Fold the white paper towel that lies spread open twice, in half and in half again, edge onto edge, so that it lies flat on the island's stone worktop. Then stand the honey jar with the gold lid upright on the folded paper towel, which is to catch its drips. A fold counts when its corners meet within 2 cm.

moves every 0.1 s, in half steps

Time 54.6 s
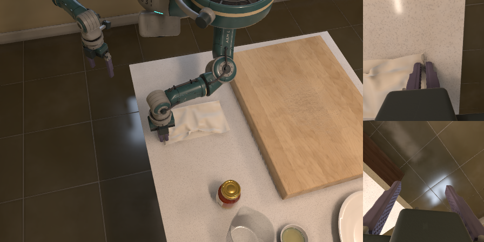C558 R431739451500600500415500552077e398677497 L490756388505600501403505477003e535695416

L507506503
hold
hold
hold
Le503494497
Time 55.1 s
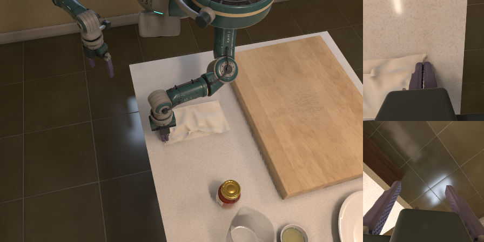C558 R430739451500600500415500552077e398677497 L490756388504600501403504477002e535695416

hold
Le505484491
L506496502
L512464504
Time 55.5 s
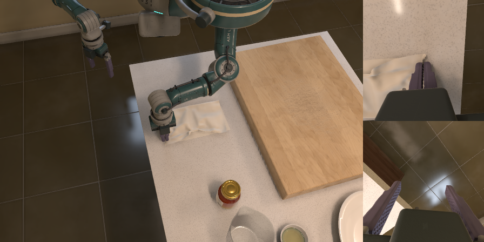C558 R430739451500600500415500552077e398677497 L491756388505600501403505477002e536692415

L516432505502500504500
L527416504498500512500e558466488
L538420507497500516500
L552428512498500519500
